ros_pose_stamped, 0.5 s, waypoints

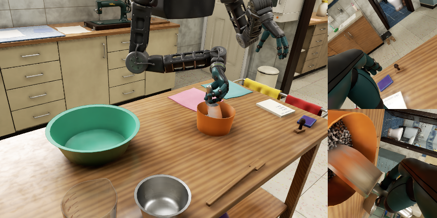R 380 -194 153, 2 -90 -43, 98 9 -15, 0, tips 16 43 124, 22 61 123, 6 32 82, -12 57 122. L 397 165 288, 0 0 -100, -100 0 0, 96, tips 15 12 123, 21 -106 124, 4 -106 125, -13 -107 122. Camera 997 -955 602, -67 58 -47, 63 77 5
right_pose: {position: {x: 0.3797, y: -0.1940, z: 0.1534}, orientation: {x: 0.539, y: 0.652, z: -0.404, w: 0.348}}
right_gripper: {position: 0.0000}
right_thumb: {thumb_x: 0.0163, thumb_y: 0.0430, thumb_z: 0.1238}
right_index: {index_x: 0.0216, index_y: 0.0606, index_z: 0.1233}
right_middle: {middle_x: 0.0057, middle_y: 0.0319, middle_z: 0.0823}
right_ring: {ring_x: -0.0123, ring_y: 0.0568, ring_z: 0.1225}
left_pose: {position: {x: 0.3968, y: 0.1654, z: 0.2875}, orientation: {x: 0.707, y: -0.707, z: 0.000, w: 0.000}}
left_gripper: {position: 0.0960}
left_thumb: {thumb_x: 0.0150, thumb_y: 0.0120, thumb_z: 0.1231}
left_index: {index_x: 0.0211, index_y: -0.1057, index_z: 0.1242}
left_middle: {middle_x: 0.0040, middle_y: -0.1062, middle_z: 0.1253}
left_ring: {ring_x: -0.0126, ring_y: -0.1069, ring_z: 0.1215}

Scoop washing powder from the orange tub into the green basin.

right_pose: {position: {x: 0.3795, y: -0.2300, z: 0.1368}, orientation: {x: 0.593, y: 0.720, z: -0.269, w: 0.239}}
right_thumb: {thumb_x: 0.0136, thumb_y: 0.0494, thumb_z: 0.1218}
right_index: {index_x: 0.0213, index_y: 0.0529, index_z: 0.1200}
right_middle: {middle_x: 0.0063, middle_y: 0.0363, middle_z: 0.0904}
right_ring: {ring_x: -0.0115, ring_y: 0.0520, ring_z: 0.1203}
left_pose: {position: {x: 0.3966, y: 0.1659, z: 0.2876}, orientation: {x: 0.707, y: -0.707, z: 0.000, w: 0.000}}
